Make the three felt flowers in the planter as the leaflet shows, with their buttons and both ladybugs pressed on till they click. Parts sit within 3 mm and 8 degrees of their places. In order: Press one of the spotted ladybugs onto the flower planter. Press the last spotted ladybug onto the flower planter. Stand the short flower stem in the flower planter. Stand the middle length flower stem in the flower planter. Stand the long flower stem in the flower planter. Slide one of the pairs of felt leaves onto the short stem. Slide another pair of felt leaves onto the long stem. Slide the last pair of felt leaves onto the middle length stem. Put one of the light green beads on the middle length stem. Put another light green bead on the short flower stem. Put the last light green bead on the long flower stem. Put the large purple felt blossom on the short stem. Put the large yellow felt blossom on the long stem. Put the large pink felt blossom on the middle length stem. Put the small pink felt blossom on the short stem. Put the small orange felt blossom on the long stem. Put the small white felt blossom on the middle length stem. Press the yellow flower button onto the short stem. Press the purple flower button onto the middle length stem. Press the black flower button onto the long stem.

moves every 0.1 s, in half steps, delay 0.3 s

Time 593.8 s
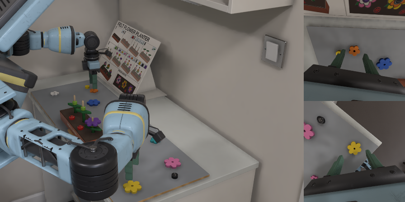C526 R487678494500600500482500402068e472621419 L433686671500600500534500406054e362624641

R498514502
R498508502
R500504500
R500502500
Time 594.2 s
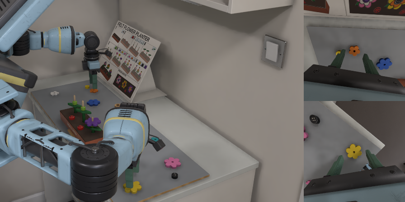C526 R487684494500600500482500402068e472622419 L433686671500600500534500406054e362624641

R500500500
hold
hold
R500506500
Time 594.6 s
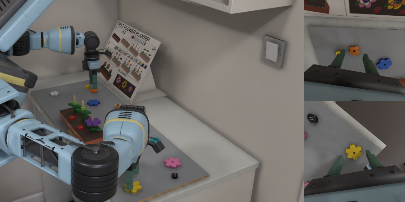C526 R487686494500600500482500402068e472622419 L433686671500600500534500406054e362624641

R500514500
R500520500
R500522502
R500520500
R500516500
R500512500
